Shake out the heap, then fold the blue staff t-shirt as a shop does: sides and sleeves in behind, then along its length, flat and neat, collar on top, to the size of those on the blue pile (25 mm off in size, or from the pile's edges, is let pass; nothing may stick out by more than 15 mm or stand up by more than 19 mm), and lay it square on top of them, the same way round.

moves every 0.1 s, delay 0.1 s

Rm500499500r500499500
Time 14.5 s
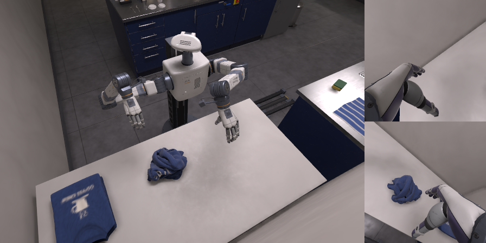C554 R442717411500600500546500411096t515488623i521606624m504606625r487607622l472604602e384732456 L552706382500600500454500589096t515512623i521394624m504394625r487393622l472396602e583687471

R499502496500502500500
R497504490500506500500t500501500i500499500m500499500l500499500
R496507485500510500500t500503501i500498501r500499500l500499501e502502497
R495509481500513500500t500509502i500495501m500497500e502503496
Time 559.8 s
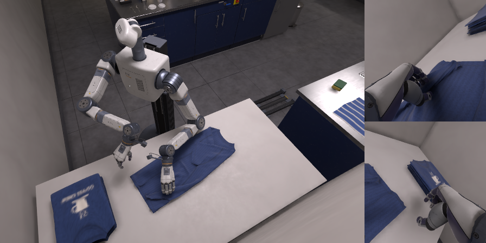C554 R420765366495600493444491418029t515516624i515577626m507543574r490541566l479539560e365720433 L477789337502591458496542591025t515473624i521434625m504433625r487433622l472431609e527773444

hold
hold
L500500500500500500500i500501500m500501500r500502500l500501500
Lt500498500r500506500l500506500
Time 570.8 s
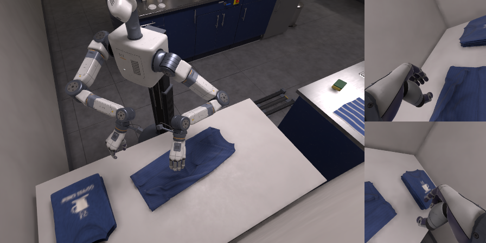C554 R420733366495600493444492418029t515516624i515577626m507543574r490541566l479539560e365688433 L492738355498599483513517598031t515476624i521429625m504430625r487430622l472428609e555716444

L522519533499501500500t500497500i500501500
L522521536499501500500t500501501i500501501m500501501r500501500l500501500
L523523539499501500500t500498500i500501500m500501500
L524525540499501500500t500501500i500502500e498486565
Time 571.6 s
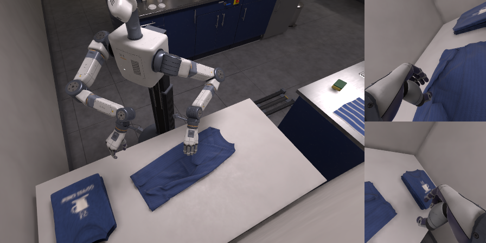C554 R420733367495600493444491418029t515516624i515577626m507543574r490541566l479539560e365688433 L510756385496598480516521597027t515474624i521432625m504432625r487432621l472429609e552712493

L518526541t500497500i500502500m500502500e466492552
L517525539t500502500i500501500m500501500e478482541
L515523536e487477531
L514522534e482484528
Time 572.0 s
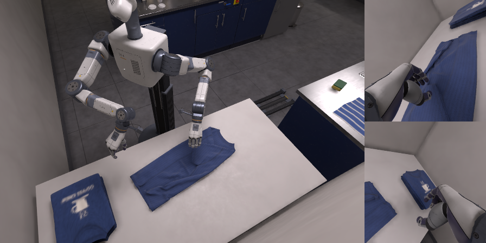C554 R420733367495600493444491418029t515516624i515577626m507543574r490541566l479539560e365688433 L517766402497598479516521596024t515472624i521433625m504433625r487432621l472430609e539708514

L511519529e475494525
L508515524e473500520
L505509515e482501512
Le492501505
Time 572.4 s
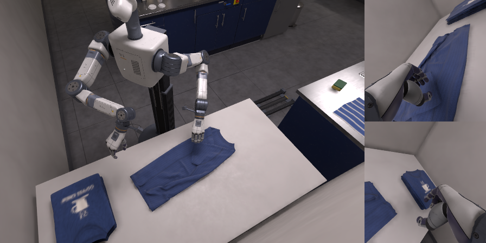C554 R420733367495600493444491418029t515516624i515577626m507543574r490541566l479539560e365688433 L521774414497598479516521597025t515474624i521433625m504433625r487432621l472430609e530704524

hold
hold
hold
L505508500503500500500
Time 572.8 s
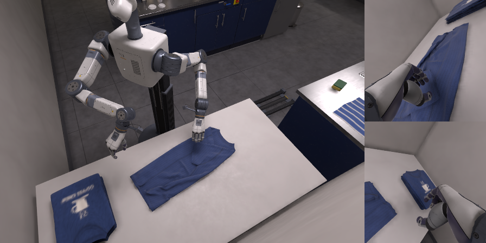C554 R420733366495600493444491418029t515516624i515577626m507543574r490541566l479539560e365688433 L522775415497598479516521597025t515474624i521433625m504433625r487432621l472430609e528704525

L510516500505499499500
L512519499506498499500
L511518499507498499500
L508516499507499499500
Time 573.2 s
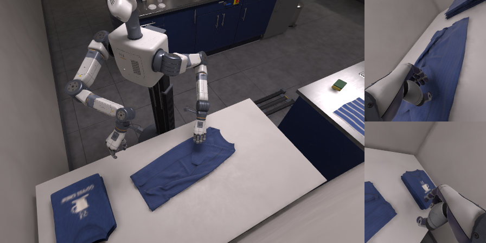C554 R420733367495600493444491418029t515516624i515577626m507543574r490541566l479539560e365688433 L525780416497599485515515598025t515474624i521433625m504433625r487432621l472430609e529707522

L505514499506499499500
L502513500504499499500
L500511500
L500510500
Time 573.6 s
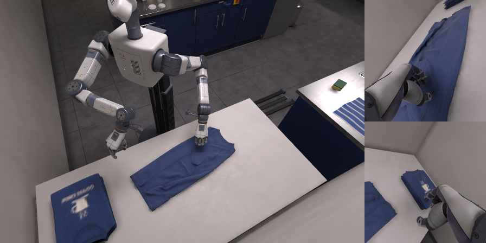C554 R420733367495600493444491418029t515516624i515577626m507543574r490541566l479539560e365688433 L527786415498600493513507599025t515474624i521433625m504433625r487432621l472430609e529711519

L500509500
L500507500
L500506500
hold
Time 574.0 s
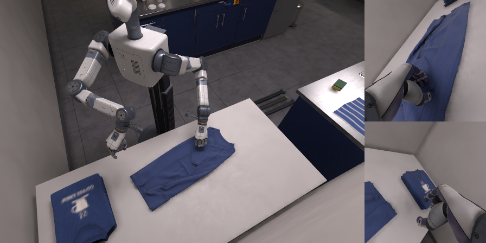C554 R420733367495600493444491418029t515516624i515577626m507543574r490541566l479539560e365688433 L527790416499600493513507599025t515474624i521433625m504433625r487432621l472430609e529713518

hold
hold
L500502500
L500503500r500504500l500504500
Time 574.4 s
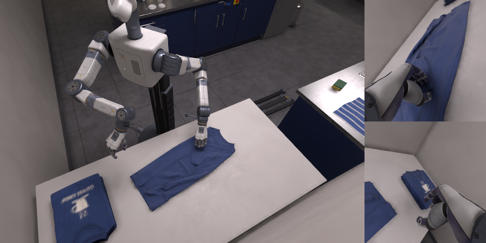C554 R420733367495600493444491418029t515516624i515577626m507543574r490541566l479539560e365688433 L527791416499600493513507599025t515474624i521433625m504433625r487432621l472430609e529713518

L500503501t500496500i500501500m500501500r500506500l500506500
Lt501490498i500504499m500503499
L500501502t501486496i500507498m500504498l500503500
Lt501488497m500504499r500502500l500502500
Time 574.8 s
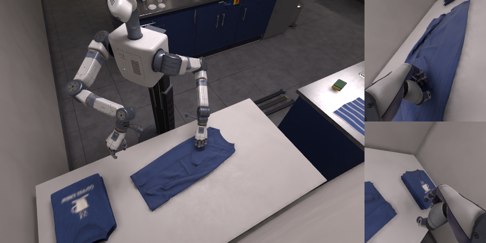C554 R420733367495600493444491418029t515516624i515577626m507543574r490541566l479539560e365688433 L527792416499600493513507599017t515467623i521436625m504435625r487438621l472436609e529713518

Li500504499
Lm500502500r500502500l500502500
L501500501t500498500i500503500m500503500r500502500l500502500
Lr500502500l500502500
L500501501t500497499i500503500m500503500r500502500l500502500
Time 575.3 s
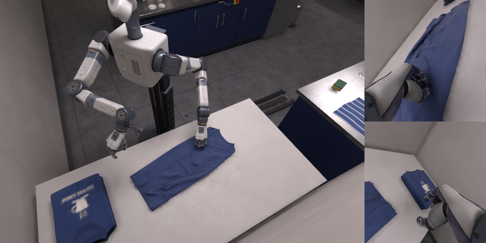C554 R420733366495600493444491418029t515516624i515577626m507543574r490541566l479539560e365688433 L527792416499600493513507599003t516458621i521441623m504439624r487440622l472438609e529713518

Lt500497499i500503500m500503500r500503500l500503500
L500501501
Lt500496499i499503499m500503499r500503500l500502500
L500500502i499504499l500502500
